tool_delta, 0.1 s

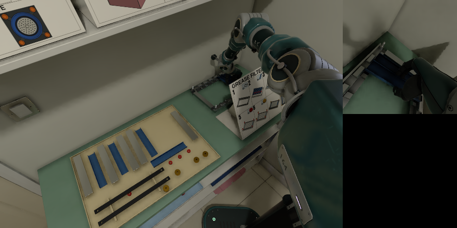R 322 762 902, 0 100 0, 83 0 56, 29, tips 14 25 124, 23 69 126, 6 69 125, -10 43 56, -22 42 51. Base. Camera 1649, -5 76 65, 100 7 0

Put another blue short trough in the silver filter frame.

R500498502500500500486t501513497i500494498m500493498r500500500l500500500 B500500500
